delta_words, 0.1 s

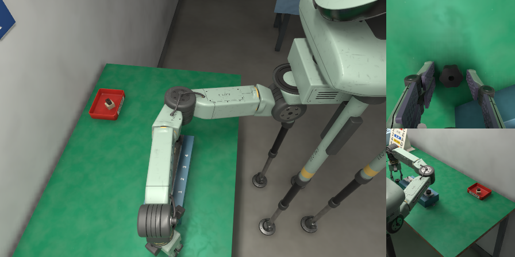R -89 832 176, 0 100 0, -81 0 58, 50. Base. Camera 857, -1 81 58, 100 2 0

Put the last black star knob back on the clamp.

R right 0 tipaway 0 close 40 B500500500
